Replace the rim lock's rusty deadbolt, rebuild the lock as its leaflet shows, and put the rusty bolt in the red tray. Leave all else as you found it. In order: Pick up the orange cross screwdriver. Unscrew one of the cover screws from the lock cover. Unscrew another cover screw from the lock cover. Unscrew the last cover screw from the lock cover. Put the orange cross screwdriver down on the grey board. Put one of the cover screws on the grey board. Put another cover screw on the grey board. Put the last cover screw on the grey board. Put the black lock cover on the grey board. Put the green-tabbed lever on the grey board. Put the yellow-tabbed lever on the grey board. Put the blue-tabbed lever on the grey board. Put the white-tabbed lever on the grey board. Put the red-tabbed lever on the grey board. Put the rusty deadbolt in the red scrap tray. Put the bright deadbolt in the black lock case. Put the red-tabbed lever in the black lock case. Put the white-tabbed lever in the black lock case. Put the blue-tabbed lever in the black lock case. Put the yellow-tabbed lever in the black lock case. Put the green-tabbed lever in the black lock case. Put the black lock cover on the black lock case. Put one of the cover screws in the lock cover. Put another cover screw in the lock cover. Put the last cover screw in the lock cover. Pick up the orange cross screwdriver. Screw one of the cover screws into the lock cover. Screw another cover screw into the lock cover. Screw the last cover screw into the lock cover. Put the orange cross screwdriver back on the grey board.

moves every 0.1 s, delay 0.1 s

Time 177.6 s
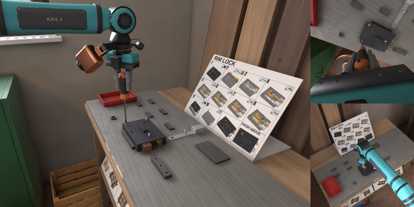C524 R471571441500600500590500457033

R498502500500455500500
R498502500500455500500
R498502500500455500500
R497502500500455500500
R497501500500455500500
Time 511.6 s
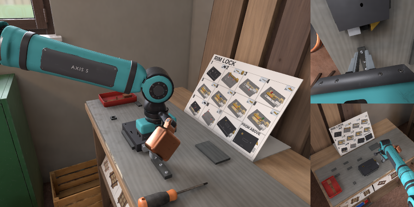C524 R500609394500600500590500544018

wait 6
R499499500500500500503
R498500501
R498502501500500500497
R498504501
R498504500500500500497
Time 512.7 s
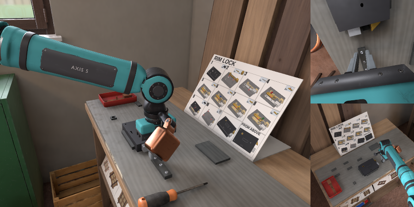C524 R500609394500600500590500544018

R498504500
R499503500
R499502501
hold
R499500501500500500497
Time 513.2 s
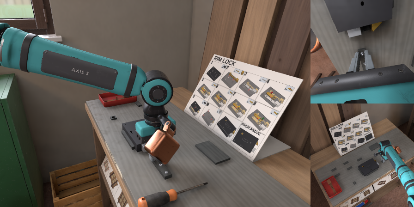C524 R499611394500600500590500544015

hold
R499499500500500500497
hold
R499499500500500500497
hold
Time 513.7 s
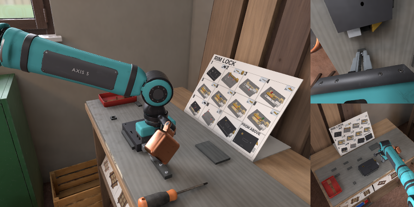C524 R499611394500600500590500544009

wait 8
R499498500
R499497500
R499495500
R498493500
R498492500
R498492500
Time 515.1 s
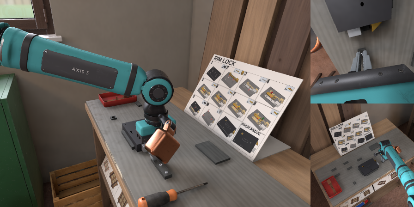C524 R499610394500600500590500544008

R499493500
R499494500
R500495500
hold
hold
